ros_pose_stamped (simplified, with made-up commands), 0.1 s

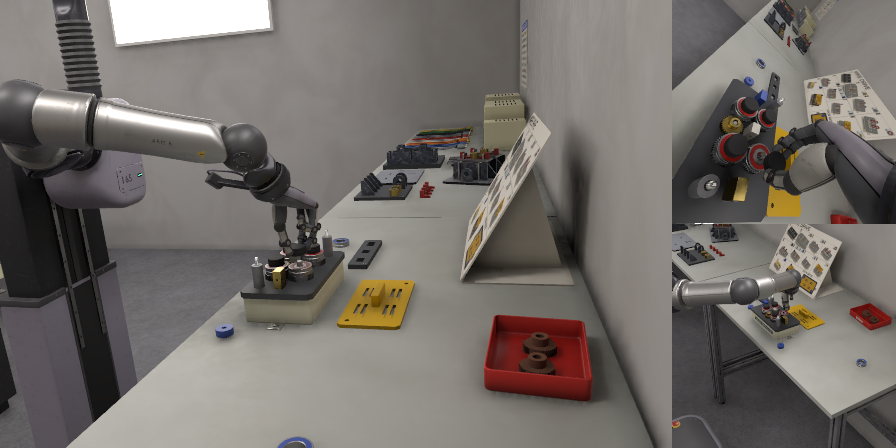R 539 -167 116, 0 0 -100, 45 89 0, 21, tips 12 21 104, 21 54 106, 5 55 105, -8 35 48. Base. Camera 856 -994 380, -28 93 -25, 96 27 -8
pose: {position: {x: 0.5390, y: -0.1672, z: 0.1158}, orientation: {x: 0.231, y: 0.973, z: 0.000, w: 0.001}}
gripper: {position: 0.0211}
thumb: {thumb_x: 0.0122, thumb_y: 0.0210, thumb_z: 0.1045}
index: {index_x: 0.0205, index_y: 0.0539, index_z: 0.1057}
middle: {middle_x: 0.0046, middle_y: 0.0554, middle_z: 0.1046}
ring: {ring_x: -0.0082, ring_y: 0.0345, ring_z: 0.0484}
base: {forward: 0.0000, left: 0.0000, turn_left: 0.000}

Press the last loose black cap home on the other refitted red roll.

pose: {position: {x: 0.5342, y: -0.1514, z: 0.1046}, orientation: {x: 0.230, y: 0.973, z: 0.002, w: 0.000}}
gripper: {position: 0.0063}
thumb: {thumb_x: 0.0142, thumb_y: 0.0310, thumb_z: 0.1020}
index: {index_x: 0.0191, index_y: 0.0474, index_z: 0.1037}
middle: {middle_x: 0.0051, middle_y: 0.0519, middle_z: 0.1036}
ring: {ring_x: -0.0082, ring_y: 0.0349, ring_z: 0.0480}
base: {forward: 0.0001, left: -0.0001, turn_left: 0.000}
